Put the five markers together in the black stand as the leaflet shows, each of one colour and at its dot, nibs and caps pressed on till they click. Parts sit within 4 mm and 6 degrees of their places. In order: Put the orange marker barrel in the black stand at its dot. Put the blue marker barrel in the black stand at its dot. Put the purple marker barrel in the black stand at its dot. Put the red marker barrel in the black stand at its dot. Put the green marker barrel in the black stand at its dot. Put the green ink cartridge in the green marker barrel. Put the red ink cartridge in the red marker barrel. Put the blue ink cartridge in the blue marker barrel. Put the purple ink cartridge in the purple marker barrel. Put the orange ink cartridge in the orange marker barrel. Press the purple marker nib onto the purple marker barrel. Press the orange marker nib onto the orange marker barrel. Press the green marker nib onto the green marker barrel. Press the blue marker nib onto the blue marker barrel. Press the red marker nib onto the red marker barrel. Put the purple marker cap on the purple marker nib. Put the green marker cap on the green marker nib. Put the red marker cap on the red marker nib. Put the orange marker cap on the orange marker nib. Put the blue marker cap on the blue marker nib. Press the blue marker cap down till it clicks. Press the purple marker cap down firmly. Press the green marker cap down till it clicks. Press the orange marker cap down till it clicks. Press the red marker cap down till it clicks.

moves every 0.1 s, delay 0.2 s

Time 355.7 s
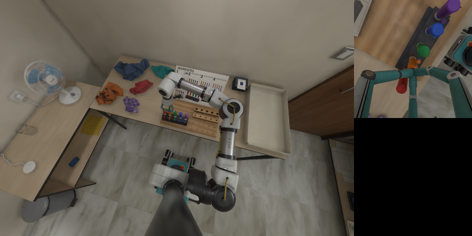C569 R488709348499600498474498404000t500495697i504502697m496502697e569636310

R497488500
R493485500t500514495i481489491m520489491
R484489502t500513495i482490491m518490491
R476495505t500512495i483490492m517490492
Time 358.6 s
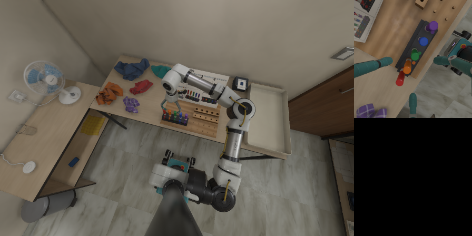C569 R495692345499600498474498404090t500449700i544526699m456526699e577627305

R519497492
R510498495
hold
hold
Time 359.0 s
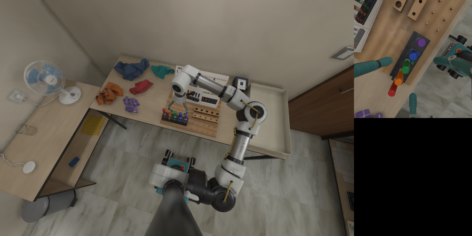C569 R507690341499600498474498404090t500449700i544526699m456526699e587627301

hold
hold
hold
hold
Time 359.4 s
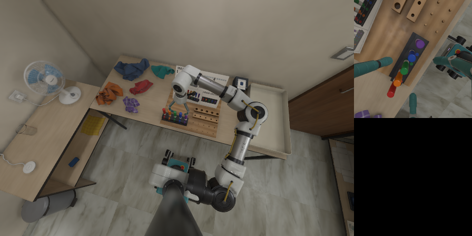C569 R508690340499600497474497404090t500449700i544526699m456526699e588627301

hold
hold
hold
hold
